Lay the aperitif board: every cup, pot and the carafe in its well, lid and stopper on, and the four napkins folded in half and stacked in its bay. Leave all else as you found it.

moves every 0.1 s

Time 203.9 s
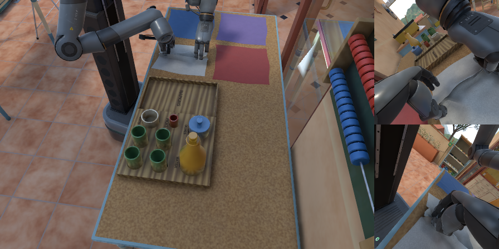C555 R477704499500600500513500599000t519544621i525559624m506549624r486543556e394655447 L517696492501600499514500599049t517486624i527420625m506420625r487459567e499655602

R500495500i499488496m500488494
R500494500
R500493500
R500492500t501517492i499488495m500488493
R500492500
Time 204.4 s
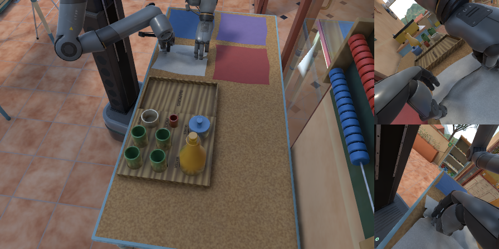C555 R477700499500600500513500599000t519543621i525558624m506548624r486543556e394654447 L518696492501600499514500599049t517486624i527420625m506420625r487459567e499655602

R500492500
R500492501
R500493501
R500495500
hold
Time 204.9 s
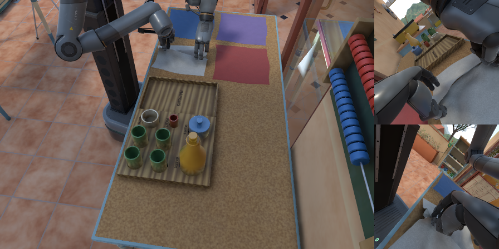C555 R477697499500600500513500599000t519543621i525558624m506548624r486543556e394654446 L518696492501600499514500599049t517486624i527420625m506420625r487459567e499655602

R500499500
hold
hold
R501498500
R501495500e501502503
R502493500
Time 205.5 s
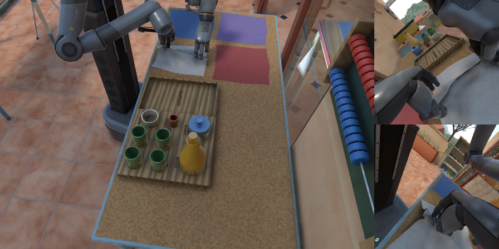C555 R478695499500600500513500599000t519543621i525558624m506548624r486543556e395654446 L518696492501600499514500599049t517486624i527420625m506420625r487459567e499655602

R502491500
R503489499
R502489499
R502490500
R502492500
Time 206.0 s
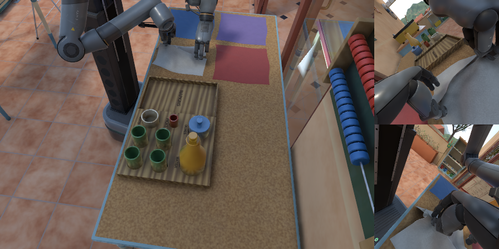C555 R479690499500600500513500599000t519543621i525558624m506548624r486543556e397655446 L518696492501600499514500599049t517486624i527420625m506420625r487459567e499655602

L500500500
hold
hold
hold
R500501500 L500498501
R500503500 L500495502
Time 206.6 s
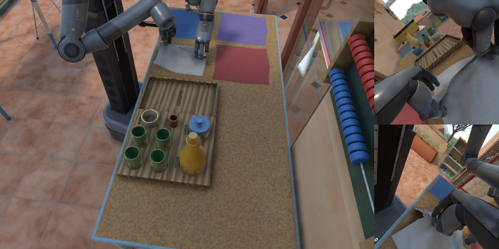C555 R479689499500600500513500599000t519543621i525558624m506548624r486543556e397655445 L518696492501600499514500599049t517486624i527420625m506420625r487459567e499655602

R499507500 L500492505
R499510500 L500489509
R499512500 L498490515501500500500
R499514500 L496492521
R499516499 L495495524
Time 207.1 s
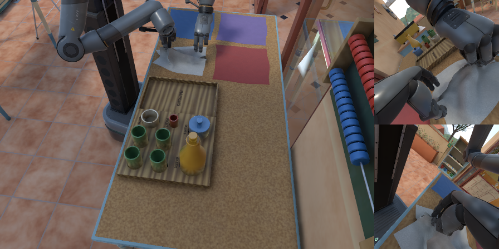C555 R479696499500600500513500599000t519543621i525558624m506548624r486543556e396655446 L517691500501600500514500599049t517486624i527420625m506420625r487459567e498653608

R499516499 L495498525
R499514500500501500500 L495500523
R499512500 L496500520
R499510500e498501504 L496500515
R499508499e499501504 L497500512
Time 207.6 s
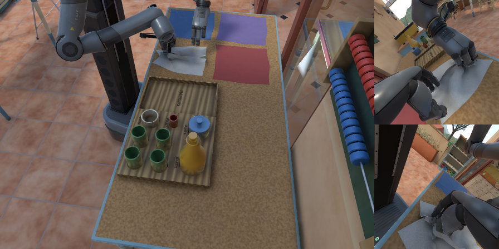C555 R478703498500600500514500599000t519543621i525558624m506548624r486543556e395655447 L514691511501600500514500599049t517486624i527420625m506420625r487459567e494650619

R500505499 L499500508
R500503500 L499500505
hold
hold
hold
Rt500514494i499490496m500491494r500500501 L499500501t500493500i499506500m500506500
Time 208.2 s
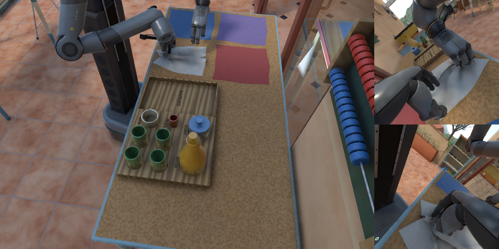C555 R478704498500600500514500599000t519543621i525558624m506548624r486543556e395655447 L514691513501600500514500599049t517486624i527420625m506420625r487459567e493649621

Rt499502499i500498499m500502498r500499505 L498500501t500488500i499511500m500511500
Rt498487502i501507500m500515500r500497507 L496501501t500488500i499512500m500512500
Rt497482503i501510501m500518501r500499505 L494501502t500489500i499513500m500512500
R500498500t497481503m500517501r500500506 L492501503t500490500i499512500m500512500
R500495499t499491501i500504500m500508500r500500504 L490501503t500491500i499507500m500506500
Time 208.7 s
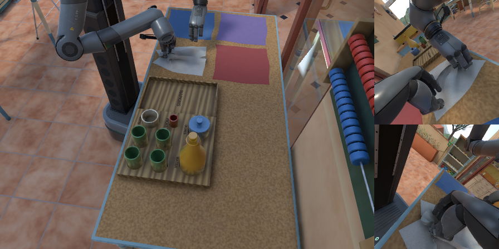C555 R478703498500600500514500599025t516526624i525568625m506568624r487541565e395655447 L511691514501600500514500599013t517468624i525439625m506439625r487459567e491648622

R500490499499500501500t500497500m500502500 L488501504t500497500i500505500m500505500
R500486498 L488501505t500501500m500501500
R500484494 L488501504499500501500t500496499i500504499m500504499r500500499
R500484490500499500500 L489501503t500498500i500501500m500501500r500501500
R500489485 L490501503t500496499i500502499m500503499
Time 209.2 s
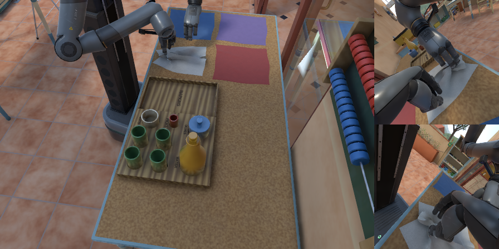C555 R478695495499600499513501599026t517525623i525568624m506568625r487540566e395654445 L505692516500600499514501599004t517464623i524443625m506443625r487460566e487648625

R499496482 L492501503t500500501i500499500m500499500
R499500484 L494501502m500499500
R499500488e496498499 L495501502t500501500r500499500
R500500492 L497500502
R500500495 L498500501
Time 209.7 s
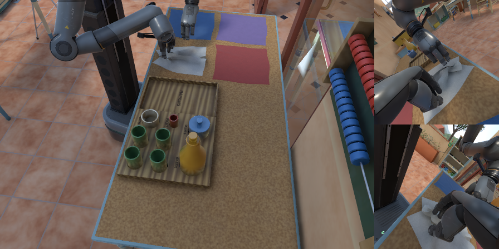C555 R478695488499600499513501599026t517525623i525568624m506568625r487540566e393652443 L502692517500600499514501599005t517464623i524443625m506442625r487460567e484648627

hold
hold
hold
R500500500t500506500i500495500m500494500 L497500499
R500501499t500511500i499490500m500489500 L494501498
Rt501506499i500498500m500498499 L489502497501500500500
